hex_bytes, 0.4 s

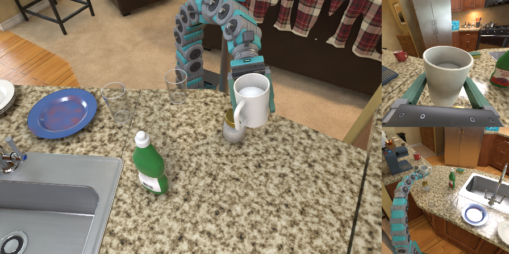R 134 479 439, 3 27 -96, -98 18 2, 73. Camera 1570, -3 78 63, 100 3 0

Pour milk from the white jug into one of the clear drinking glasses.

753A284258967E99B5354
